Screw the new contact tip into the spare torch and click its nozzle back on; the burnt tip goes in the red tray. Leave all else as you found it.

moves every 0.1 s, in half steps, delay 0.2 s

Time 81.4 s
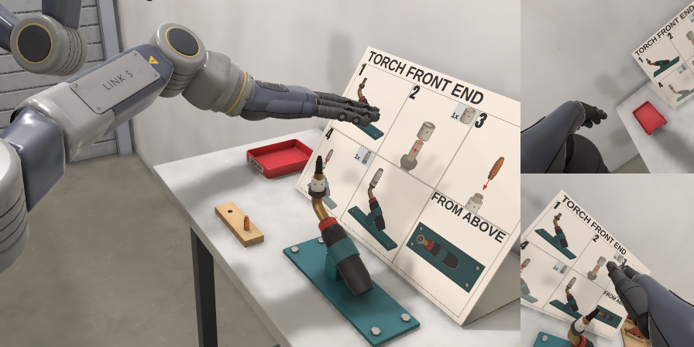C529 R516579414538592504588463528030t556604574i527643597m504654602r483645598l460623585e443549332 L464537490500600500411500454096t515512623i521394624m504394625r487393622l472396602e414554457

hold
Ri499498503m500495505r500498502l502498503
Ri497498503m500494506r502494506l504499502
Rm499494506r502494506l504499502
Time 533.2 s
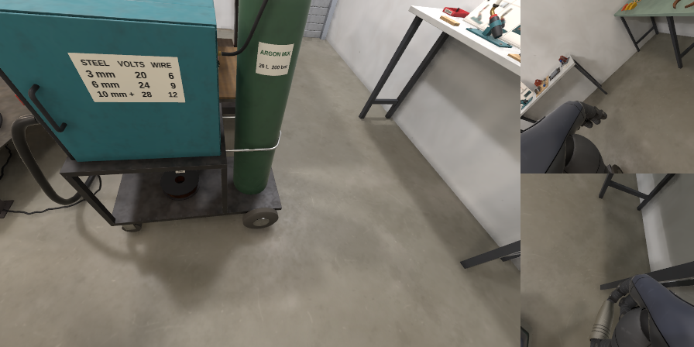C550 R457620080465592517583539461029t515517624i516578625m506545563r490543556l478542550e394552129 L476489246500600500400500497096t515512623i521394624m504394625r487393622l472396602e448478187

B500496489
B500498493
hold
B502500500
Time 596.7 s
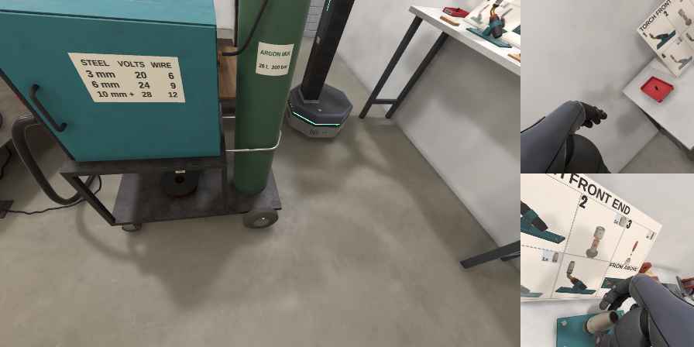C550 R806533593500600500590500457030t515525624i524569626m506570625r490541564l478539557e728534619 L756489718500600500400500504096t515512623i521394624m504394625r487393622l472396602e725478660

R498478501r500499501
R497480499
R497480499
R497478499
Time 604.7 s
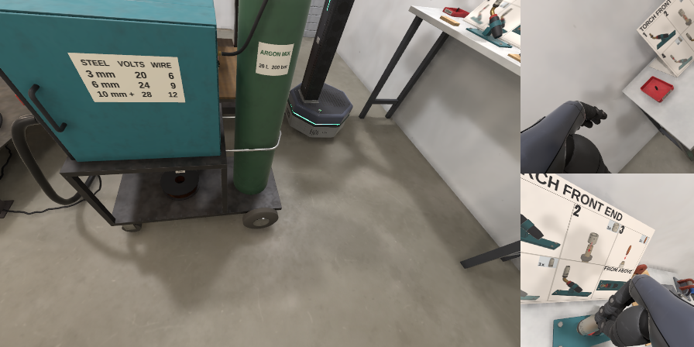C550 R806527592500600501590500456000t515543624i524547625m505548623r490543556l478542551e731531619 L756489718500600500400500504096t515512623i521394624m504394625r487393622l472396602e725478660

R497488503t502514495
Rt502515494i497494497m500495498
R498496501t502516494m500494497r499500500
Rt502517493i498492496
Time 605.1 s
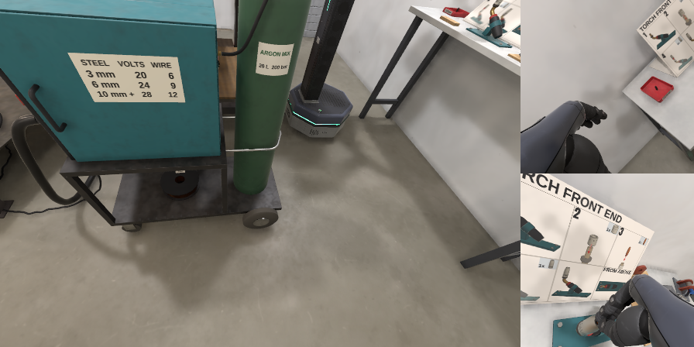C550 R806525593500600500590500457000t515543624i523549625m506549624r490543556l478542551e732530619 L756489718500600500400500504096t515512623i521394624m504394625r487393622l472396602e725478660

Rt502518492i498491496m499493496
hold
Rt502508496i499499499m499501499r500499502l500500501
Rt501489500i501512501m501514501r501498506l501499503
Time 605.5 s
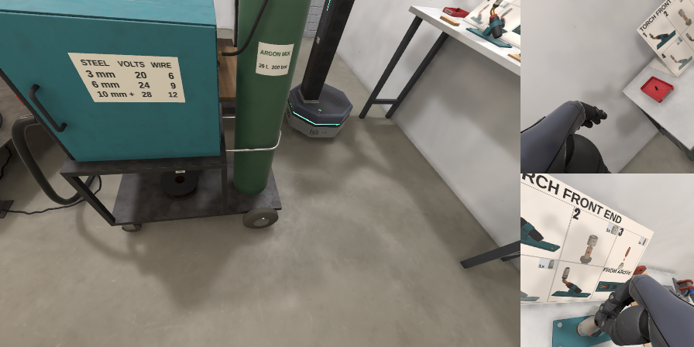C550 R806525593500600500590500457000t515545623i524549625m506549624r489543556l478542551e732530619 L756489718500600500400500504096t515512623i521394624m504394625r487393622l472396602e725478660

Rt500477501i501520501m500522502r500499506l501498504
Rt500476502i502519501m501521502r500499504l501498507
Ri499514500r500500502
Rr500500502
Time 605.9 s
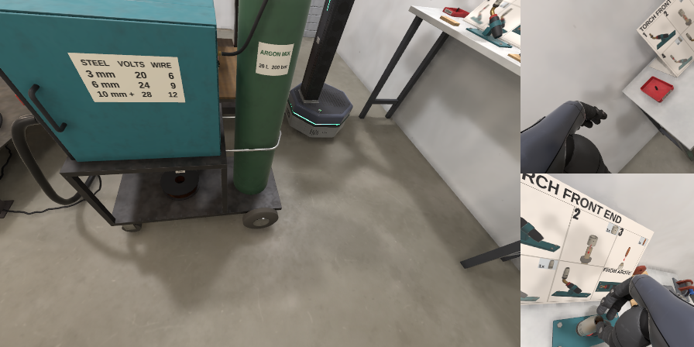C550 R806525593500600500590500457018t516531624i525564626m506565625r490541561l479540555e732530619 L756489718500600500400500504096t515512623i521394624m504394625r487393622l472396602e725478660

Ri499502499m500501500r500500502
Rt499500500i499500499m500499499r500500502
Rt500501500
Rr500499501
Rr500499501
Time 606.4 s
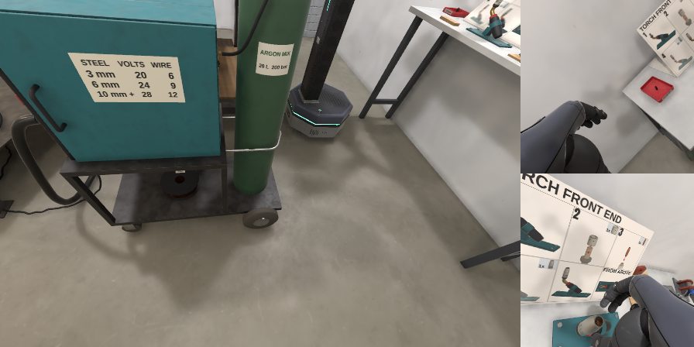C550 R806525593500600500590500457037t515521624i524572625m506572625r490541565l479539559e732530619 L756489718500600500400500504096t515512623i521394624m504394625r487393622l472396602e725478660

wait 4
R498504501
R497510499
R496516499
R496520501
R497524503
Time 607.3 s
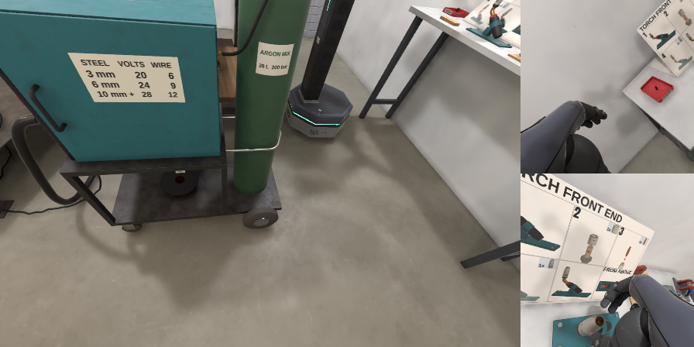C550 R806526592500600500590500457036t515522624i523572625m506572625r490540566l479539559e732531619 L756489718500600500400500504096t515512623i521394624m504394625r487393622l472396602e725478660

R499524503e487510506
R498524501
R497522499
R496518501
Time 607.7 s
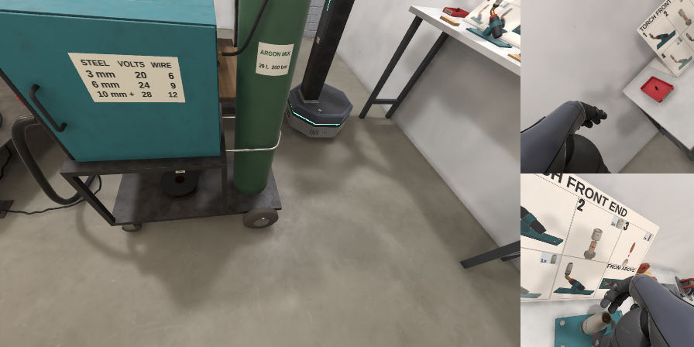C550 R806531593500600500590500457036t515522624i523572625m506572625r490540566l479539559e729533619 L756489718500600500400500504096t515512623i521394624m504394625r487393622l472396602e725478660

R498514501
R498506501
hold
hold
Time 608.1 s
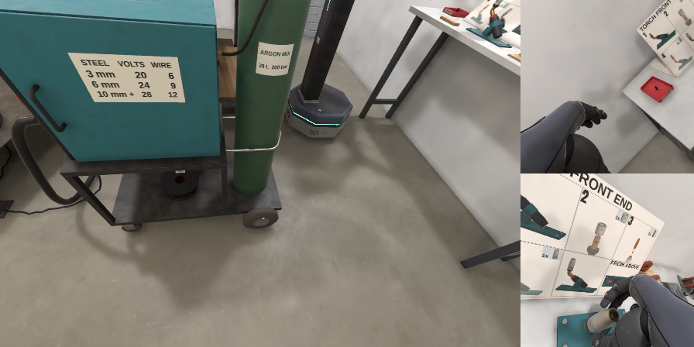C550 R806536593500600500590500457036t515522624i523572625m506572625r490540566l479539559e726536619 L756489718500600500400500504096t515512623i521394624m504394625r487393622l472396602e725478660

Rt500504500i500497500m500497500
Rt500505500i500496500m500496500
hold
Rt500504500i500496500m500496500
Rt500504500i500496500m500496500
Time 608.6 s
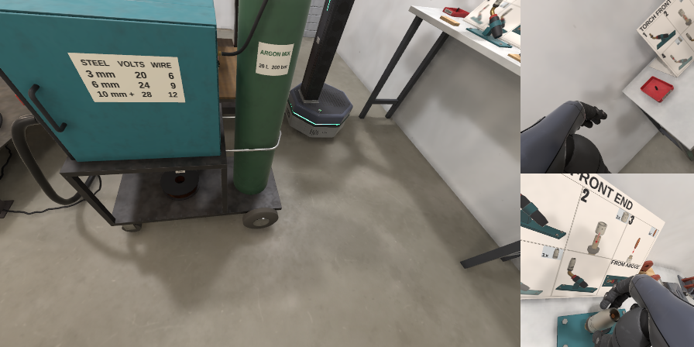C550 R806536593500600500590500457031t515524624i523570625m506570625r490540566l479539559e726536619 L756489718500600500400500504096t515512623i521394624m504394625r487393622l472396602e725478660

Rt500504500m500496500
Rt500504500i500496500m500499500
Rt499500500i500501500
Rt500506498i500498499m500497499l500500499
Rt501512496i499495498m500494497r500500497l500500497
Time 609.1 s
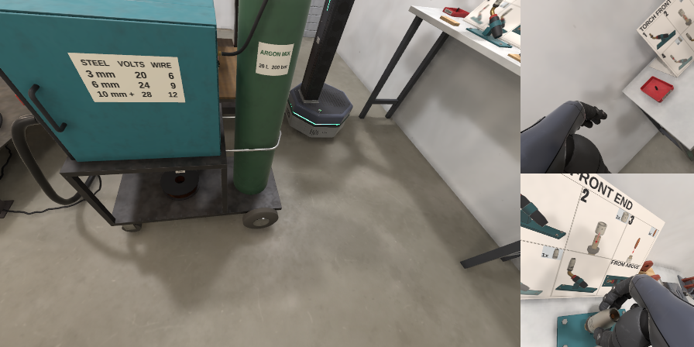C550 R806536593500600500590500457021t515530624i524566625m506566625r490540566l479539559e726536619 L756489718500600500400500504096t515512623i521394624m504394625r487393622l472396602e725478660

Rt501511497m500494498l501500497
Ri499494499m500494498r500500497
R498498501t501510497r500500497l501501498
Rl500500498
Rr500500497l500500498
Rt501511497r500500497l500500498
hold
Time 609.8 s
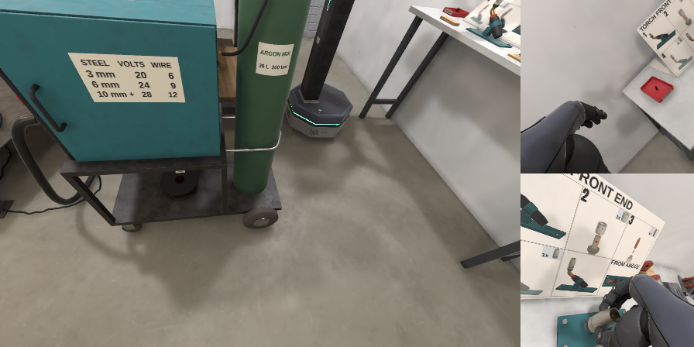C550 R806536592500600500590500457019t515530624i523565625m506565625r490540561l479540555e726536619 L756489718500600500400500504096t515512623i521394624m504394625r487393622l472396602e725478660

Rr500501498l500501498
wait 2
Rr500501499l500501499
R496496501
R496494501
R498492501r499501499
Rt501512497i499494498m500494498
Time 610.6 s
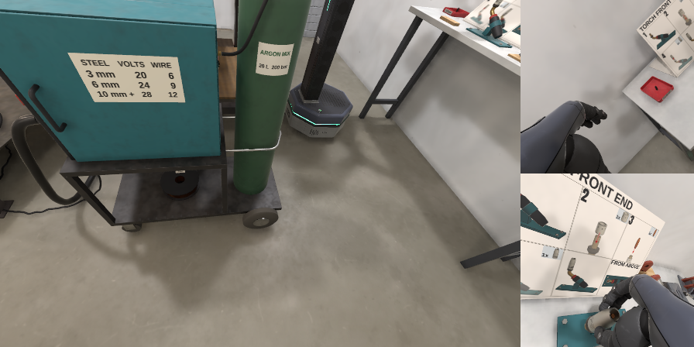C550 R806536592500600500590500457019t515531624i523565625m506565625r490541557l478541552e726536619 L756489718500600500400500504096t515512623i521394624m504394625r487393622l472396602e725478660

R496492501t501514496i499493498m500493498r499501499
Rt501515495m500493497r500501499
R499492503t501516495i499492498m500491497
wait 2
R496494501t501512497i499494499m500494498
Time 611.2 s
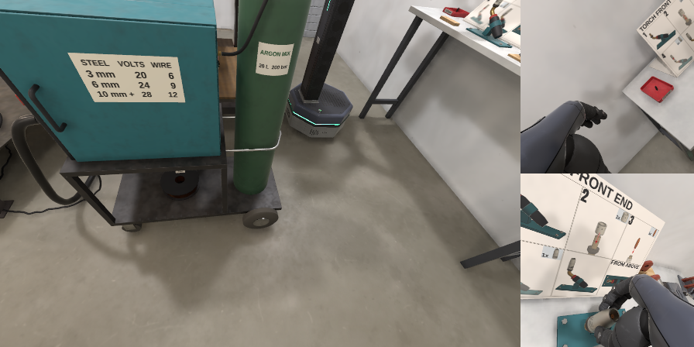C550 R806536592500600500590500456019t516531624i523565625m506565625r490543556l478542551e726535619 L756489718500600500400500504096t515512623i521394624m504394625r487393622l472396602e725478660

R496496501t500504499i500498499m500498499
Rt500499500i500501500m500501500
Rt500498500i500502500m500502500
Rt500497500i500503500m500503500
Rt500496500i500504500m500504500
Rt500488500i500512500m500511500r500498504l501498502
Rt500483500i500516500m500516500r500499504l501497503
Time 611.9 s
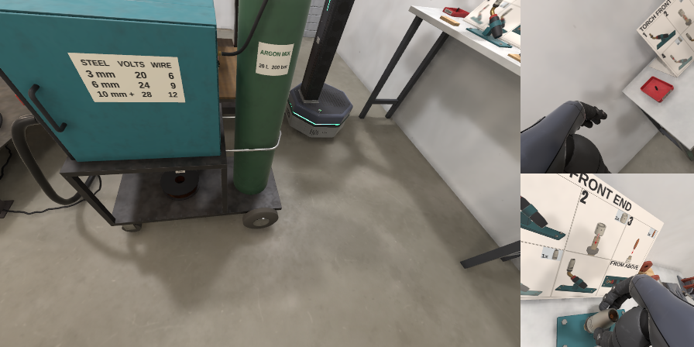C550 R806535593500600500590500457024t515528624i524567625m507567626r490543556l478542551e727535619 L756489718500600500400500504096t515512623i521394624m504394625r487393622l472396602e725478660

Rt500485500r500498507l500498505
hold
R498494501t500498500i500501500m500501500r500500504l500500503
R498486501t500492500i500508500m500508500r500500502
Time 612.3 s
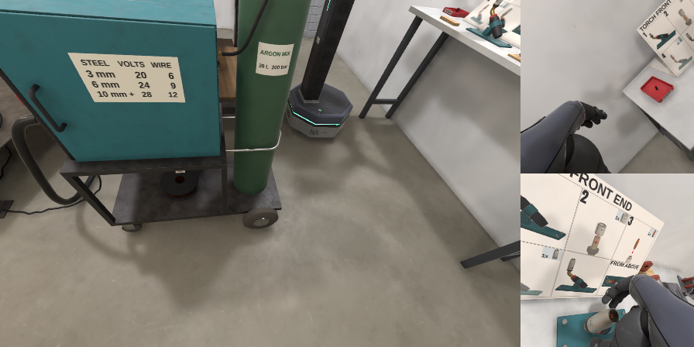C550 R806535593500600500590500457055t515513624i524582625m507582626r490541560l479539554e727535619 L756489718500600500400500504096t515512623i521394624m504394625r487393622l472396602e725478660

R498476501t500484500i500516500m500516500r500500502l501500502
R498468501t500479498i500518499m500521499
R499464498i500512499r500500502l501500502
R499456498i500507499
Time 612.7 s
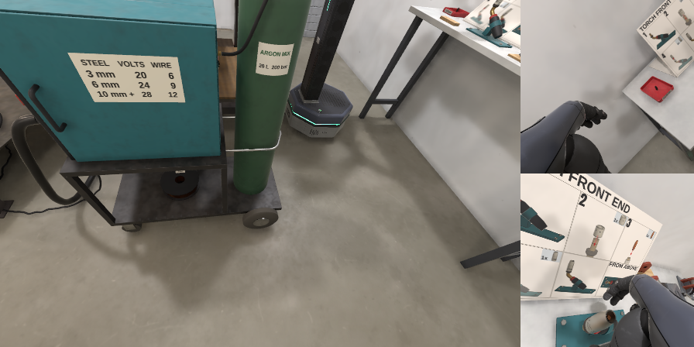C550 R806533593500600500590500457074t515503625i524592626m507591626r490541564l478539558e728534619 L756489718500600500400500504096t515512623i521394624m504394625r487393622l472396602e725478660

R496452501t500497500l500500501
R492450503499500498500
R482454502496498495500
R465464502494498489500
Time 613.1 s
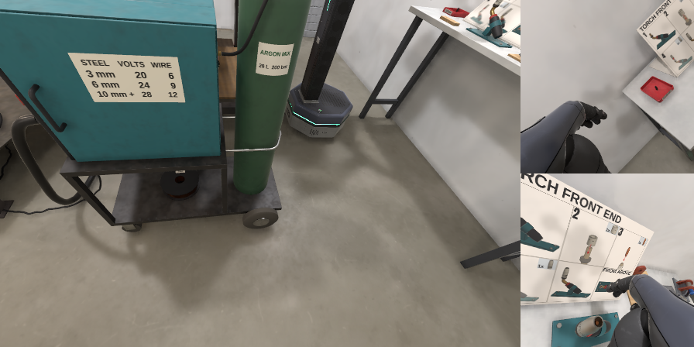C550 R806525592500600500590500457096t515488623i524605624m507606625r490541566l479539559e733529620 L756489718500600500400500504096t515512623i521394624m504394625r487393622l472396602e725478660

R451478500495498487500
R445490500495496487500
R443496501494496487500
R442500497494498487500
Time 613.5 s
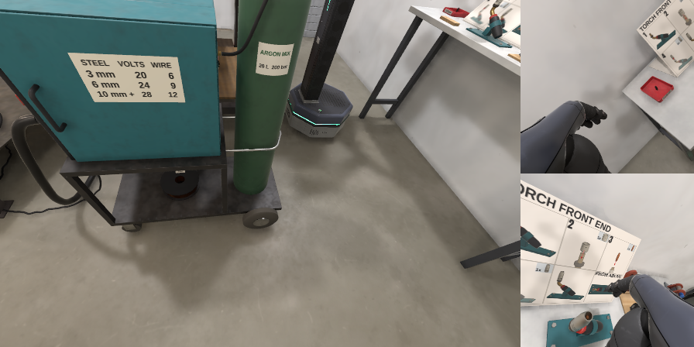C550 R800516592507600497590492458096t515488623i524606624m507606625r490541566l479539560e732530620 L756489718500600500400500504096t515512623i521394624m504394625r487393622l472396602e725478660

R442498497494498487500
R444496498494496487500
R449496499494496489500
R451496498496498489500
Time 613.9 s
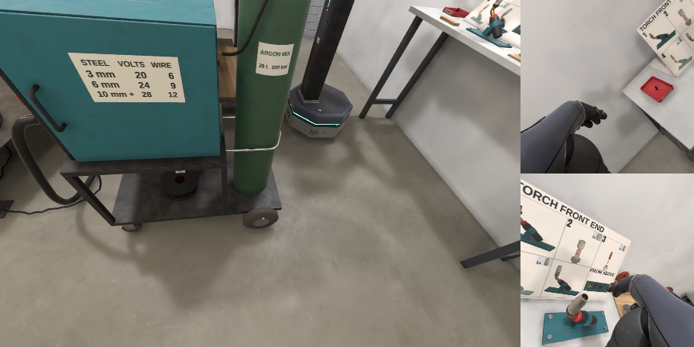C550 R788516591518598493590481460096t515488623i524606624m507606625r490541566l479539560e723538619 L756489718500600500400500504096t515512623i521394624m504394625r487393622l472396602e725478660

R453496499496498489500
R457496498495498491500
R466498499495498493500
R473500501498498494500
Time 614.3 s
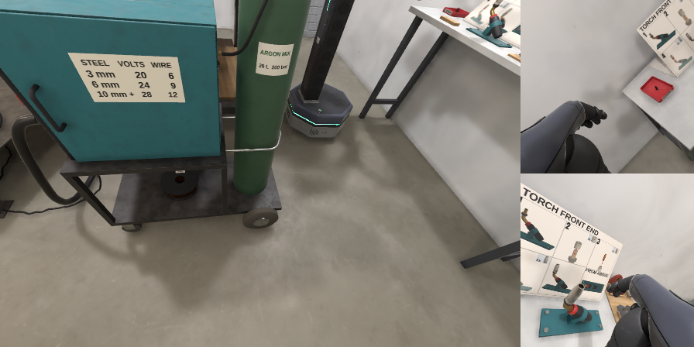C550 R778515591527596490588471463096t515488623i524606624m507606625r490541566l479539560e714544617 L756489718500600500400500504096t515512623i521394624m504394625r487393622l472396602e725478660

R479498501499500496500
R489498499499500498500
hold
hold
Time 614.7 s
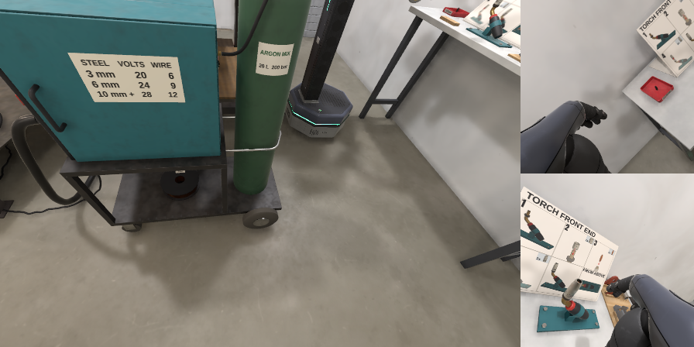C550 R772515590532594488587466465096t515488623i524606624m507606625r490541566l479539560e708547616 L756489718500600500400500504096t515512623i521394624m504394625r487393622l472396602e725478660

hold
hold
hold
hold
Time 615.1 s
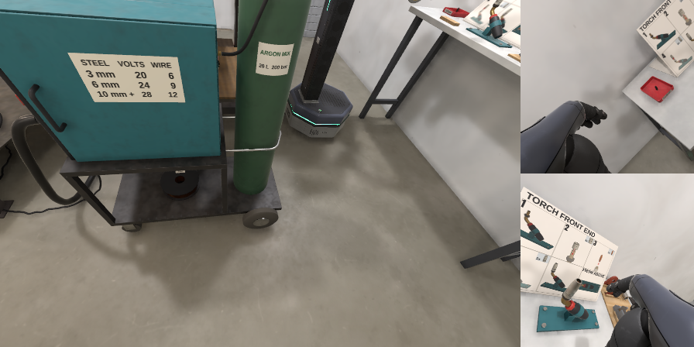C550 R772515590532594488587466465096t515488623i524606624m507606625r490541566l479539560e708547616 L756489718500600500400500504096t515512623i521394624m504394625r487393622l472396602e725478660

hold
hold
hold
hold
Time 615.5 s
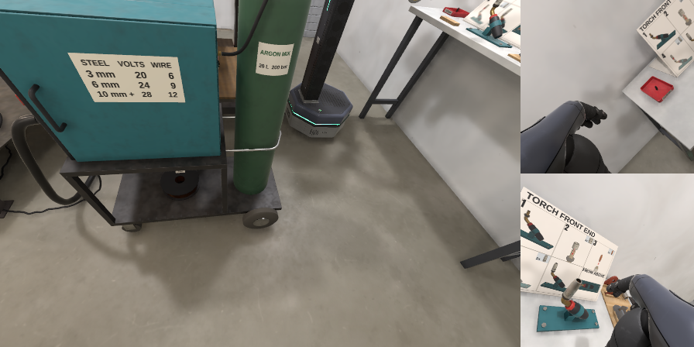C550 R772515590532594488587466465096t515488623i524606624m507606625r490541566l479539560e708547616 L756489718500600500400500504096t515512623i521394624m504394625r487393622l472396602e725478660

hold
hold
hold
hold
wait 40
done
